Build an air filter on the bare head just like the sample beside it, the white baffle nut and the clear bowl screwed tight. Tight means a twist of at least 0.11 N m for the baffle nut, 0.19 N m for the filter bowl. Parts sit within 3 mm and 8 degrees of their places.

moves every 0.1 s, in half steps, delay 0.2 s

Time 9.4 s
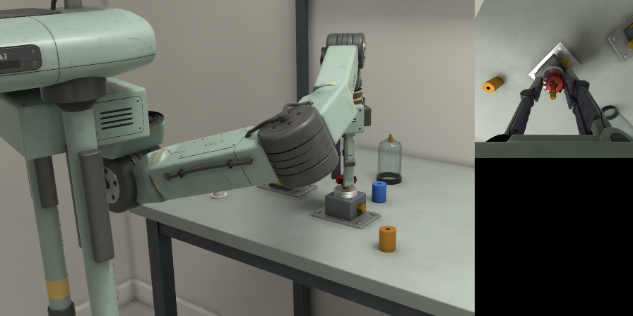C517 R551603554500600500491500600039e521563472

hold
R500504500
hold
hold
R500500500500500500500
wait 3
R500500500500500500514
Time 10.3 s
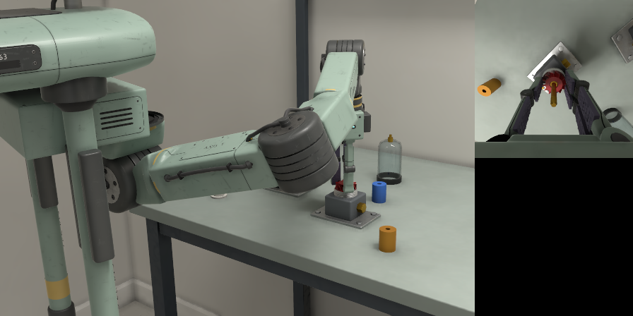C517 R551606554500600500491500600039e521564471

hold
hold
hold
hold
hold
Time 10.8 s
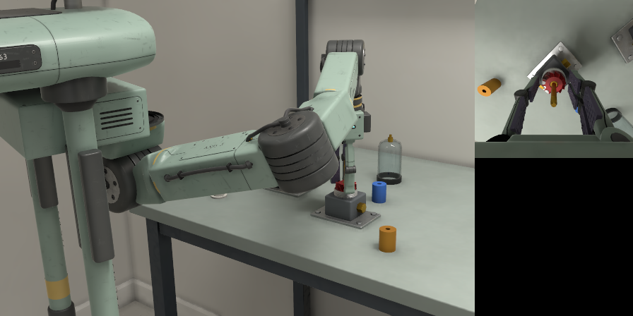C517 R551606554500600500491500600054e521564471

R500492500
R500474500
R500450500
R499424498
R503408490
R508408476
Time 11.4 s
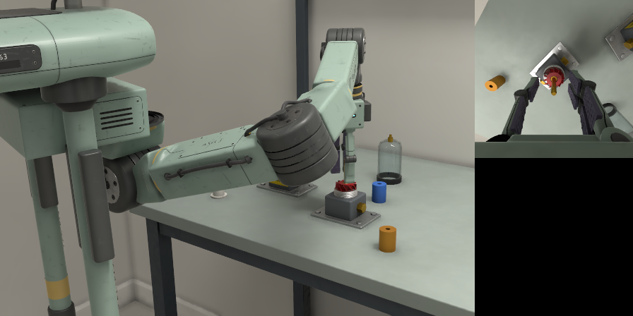C517 R551596554500600501491499600054e520560472

R514430458498500501500
R521466434e469482471
R527502416e453486452
R529532409e455508445
R527552416e466530447
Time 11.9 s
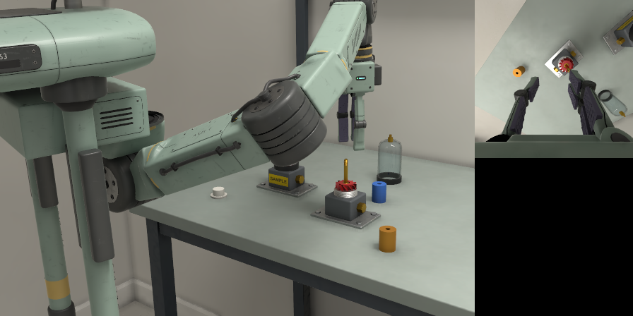C517 R555581543500600500490500600054e516554471

R528566418e461522449
R524570424e459516456
R521572432e468528461
R517568446
R511554468
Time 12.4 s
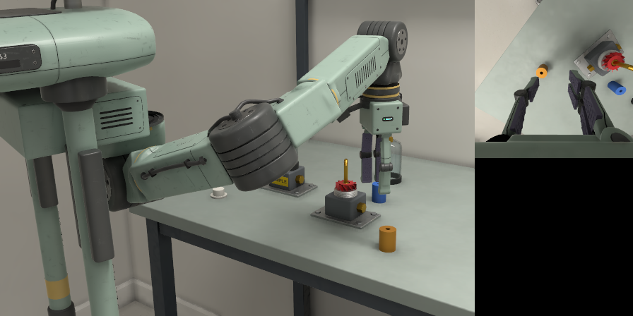C517 R561596521500600500491500600054e504558457

R504538483
R502518495
hold
hold
hold
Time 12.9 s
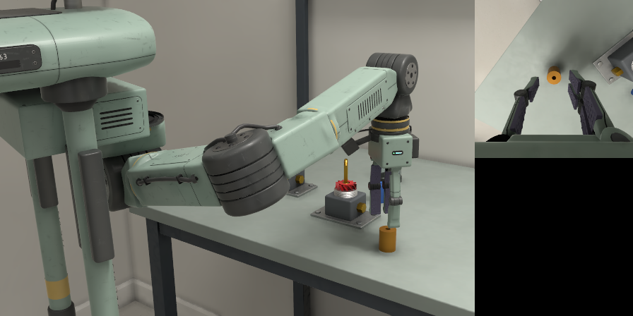C517 R564607515500600500491500600054e502565452

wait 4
R503514501
R503528501
R502540499
R502540499
R500536500
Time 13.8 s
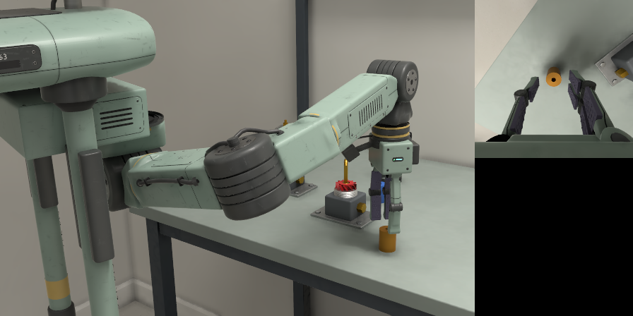C517 R564612515500600500491500600054e502567451

R500526500
R500514500
hold
R500500500
R500500500500500500470
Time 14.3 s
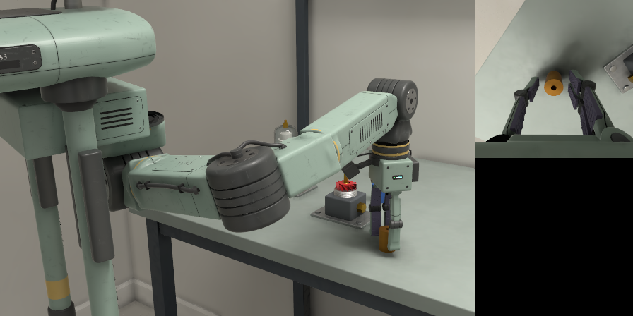C517 R564618515500600500491500600054e502570451

hold
hold
hold
hold
hold
hold
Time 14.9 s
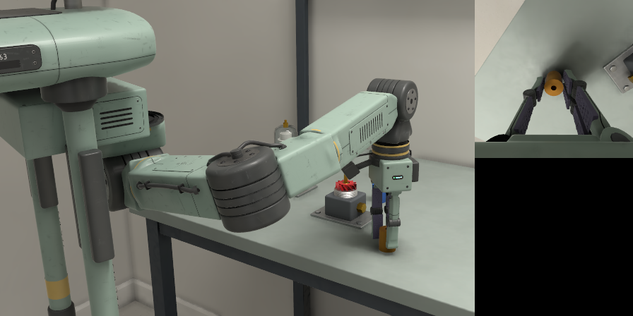C517 R564618515500600500491500600029e502570451

hold
R499480503
R497458510
R492436524
R487424537
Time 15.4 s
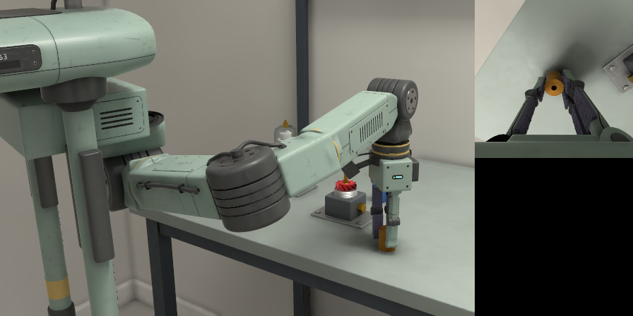C517 R564617515500600500491500600028e502569451

R483420550
R480422559
R479428566
R476432572e519450544
R476440576e519450548
